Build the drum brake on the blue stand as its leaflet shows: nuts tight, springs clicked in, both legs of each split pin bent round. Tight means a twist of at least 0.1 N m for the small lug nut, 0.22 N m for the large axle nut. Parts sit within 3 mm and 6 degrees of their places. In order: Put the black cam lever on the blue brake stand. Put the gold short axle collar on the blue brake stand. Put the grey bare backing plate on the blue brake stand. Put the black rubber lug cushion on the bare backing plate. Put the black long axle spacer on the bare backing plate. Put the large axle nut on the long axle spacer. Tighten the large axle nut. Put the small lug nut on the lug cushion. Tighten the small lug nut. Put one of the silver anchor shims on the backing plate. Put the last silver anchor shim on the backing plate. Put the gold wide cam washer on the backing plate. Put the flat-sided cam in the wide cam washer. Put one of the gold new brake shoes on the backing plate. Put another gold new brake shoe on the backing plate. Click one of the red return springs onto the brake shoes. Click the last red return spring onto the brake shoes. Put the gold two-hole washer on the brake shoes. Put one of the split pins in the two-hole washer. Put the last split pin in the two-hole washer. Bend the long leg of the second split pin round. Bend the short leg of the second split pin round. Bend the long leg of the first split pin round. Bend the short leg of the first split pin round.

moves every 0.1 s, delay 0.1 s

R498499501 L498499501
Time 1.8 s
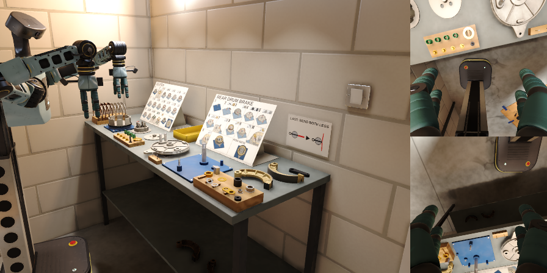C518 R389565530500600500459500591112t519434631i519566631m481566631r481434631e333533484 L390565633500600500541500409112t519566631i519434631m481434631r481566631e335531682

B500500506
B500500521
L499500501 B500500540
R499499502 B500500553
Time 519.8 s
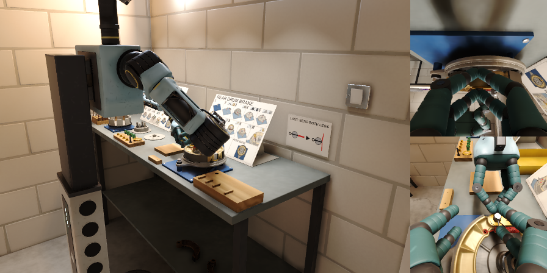C518 R477608575451556567580500560054t519465631i519535631m481535631r481465631e499569462 L477616590546564439580500560000t519505631i519493632m481494631r481506631e382554641

hold
R500500499
hold
R500500500
R500500501
R501500502
R501499503
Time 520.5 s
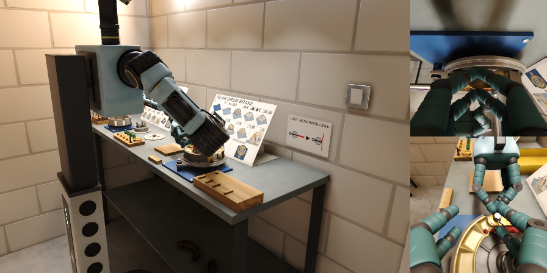C518 R478608575451556567580500559054t519465631i519535631m481535631r481465631e499569462 L477616590546564439580500560000t519505631i519493632m481494631r481506631e382554641

R501499504
R500499504
R500500504m500501500
R500500503
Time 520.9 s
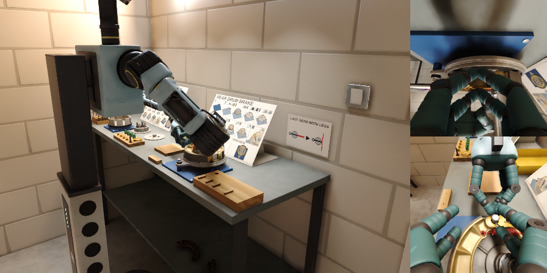C518 R478608576451556567580500559054t519465631i519535631m481535631r481465631e499570464 L477616590546564439580500560000t519505631i519493632m481494631r481506631e382554641

R500500503
R500500503
R500500503
R500500503
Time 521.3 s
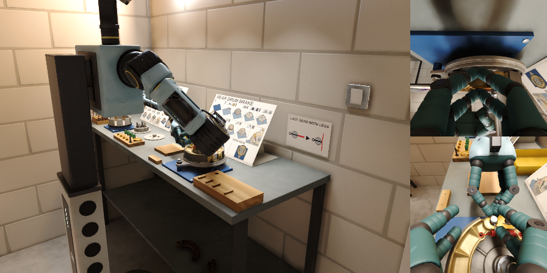C518 R478608577451556567581500559054t519465631i519535631m481533631r481465631e499570465 L477616590546564439580500560000t519505631i519493632m481494631r481506631e382554641

R499500503
R498501503m500504501
R497501503
R497501504
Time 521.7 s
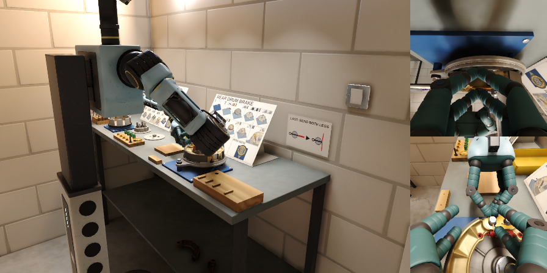C518 R478608578451556567581500559054t519465631i519535631m481532630r481465631e499570465 L477616590546564439580500560000t519505631i519493632m481494631r481506631e382554641

R497501504m500506501
R496501504m500507501
R496501504m500508501
R495501504m500509501
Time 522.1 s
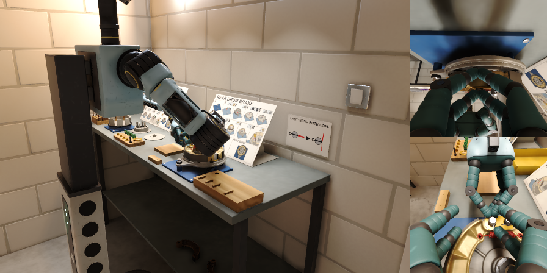C518 R478608578452556567581500559054t519465631i519535631m481532630r481465631e499570465 L477616590546564439580500560000t519505631i519493632m481493631r481506631e382554641

R495501505
R494501505m500509502
Rm500506501
R496501502m500499500
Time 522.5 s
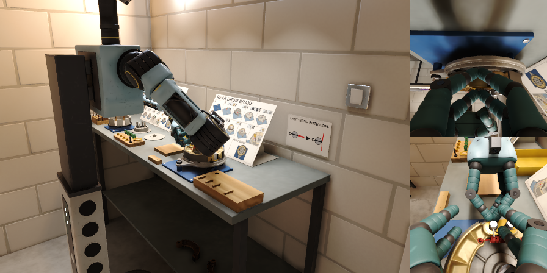C518 R477608580451556567581500559054t519465631i519535631m481538632r481465631e499571467 L477616590546564439580500560000t519505631i519493632m481493631r481506631e382554641

Rm500498500
Rm500497500
hold
Rm500498500
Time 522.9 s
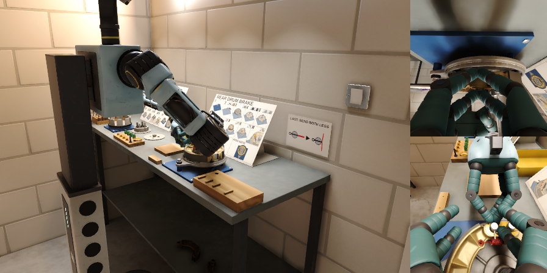C518 R476609580451556567581500559054t519465631i519535631m481537631r481465631e499571467 L477616590546564439580500560000t519505631i519493632m481493631r481506631e382554641

hold
Rm500497500 L500502499
hold
Rm500496500
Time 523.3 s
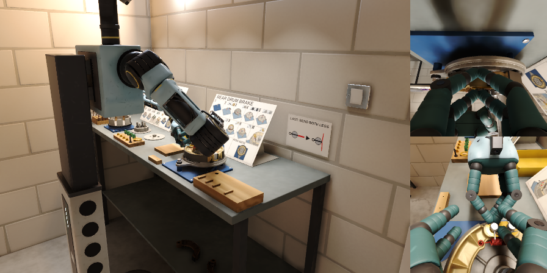C518 R476609580451556567581500559054t519465631i519535631m481537631r481465631e499571467 L477616590546564439580500560000t519505631i519493632m481493631r481506631e382554641

R500498498
R501495497
R505492496501501501500m500495499
R509490496502501501500
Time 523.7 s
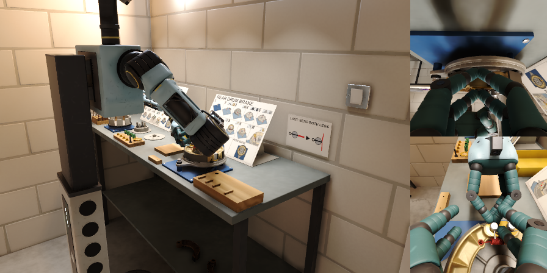C518 R477608580451556567581500559054t519465631i519535631m481535631r481465631e499571466 L477616590546564439580500560000t519505631i519493632m481493631r481506631e382554641

R515490497504500503500
R523492498507499505500m500501500
R528494499508499506500
R531496499509499507500m500502501
